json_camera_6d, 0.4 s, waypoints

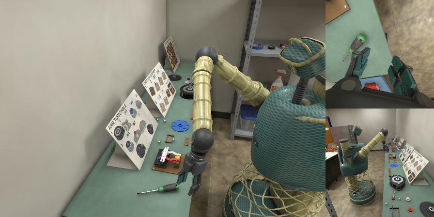R 108 331 922, -21 90 37, 62 42 -67, 60. Base. Camera 885, -2 -84 -53
{"arm": {"position": [0.108, 0.331, 0.922], "rotation": [0.756, -0.085, 0.649, 0.618, 0.417, -0.666], "gripper": 0.060}, "base": [0.000, 0.000, 0.000]}

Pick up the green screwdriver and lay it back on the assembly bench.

{"arm": {"position": [0.046, 0.310, 0.979], "rotation": [0.935, 0.185, 0.304, 0.167, 0.526, -0.834], "gripper": 0.060}, "base": [0.000, 0.000, 0.000]}
